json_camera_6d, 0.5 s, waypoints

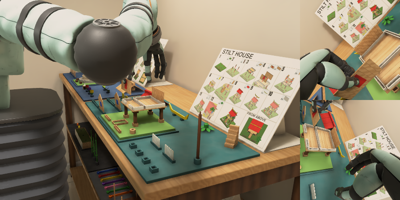R 11 -67 798, 0 96 29, 48 -25 84, 40, tips 13 13 104, 18 66 105, 3 65 106. L -88 -73 1065, 2 95 30, -92 14 -38, 0, tips 13 -34 105, 17 -44 106, 3 -44 105. Base. Camera 388, 0 -96 -28
{"right": {"position": [0.011, -0.067, 0.798], "rotation": [-0.878, -0.139, 0.457, 0.478, -0.253, 0.841], "gripper": 0.040, "thumb": [0.013, 0.013, 0.104], "index": [0.018, 0.066, 0.105], "middle": [0.003, 0.065, 0.106]}, "left": {"position": [-0.088, -0.073, 1.065], "rotation": [0.401, 0.270, -0.876, -0.916, 0.140, -0.376], "gripper": 0.000, "thumb": [0.013, -0.034, 0.105], "index": [0.017, -0.044, 0.106], "middle": [0.003, -0.044, 0.105]}, "base": [0.000, 0.000, 0.000]}

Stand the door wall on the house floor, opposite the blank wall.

{"right": {"position": [0.011, -0.067, 0.797], "rotation": [-0.878, -0.139, 0.457, 0.478, -0.254, 0.841], "gripper": 0.040, "thumb": [0.013, 0.012, 0.104], "index": [0.018, 0.065, 0.105], "middle": [0.003, 0.065, 0.106]}, "left": {"position": [-0.051, -0.059, 1.015], "rotation": [0.397, 0.267, -0.878, -0.917, 0.156, -0.368], "gripper": 0.000, "thumb": [0.013, -0.042, 0.102], "index": [0.017, -0.038, 0.103], "middle": [0.004, -0.040, 0.104]}, "base": [0.000, 0.000, 0.000]}
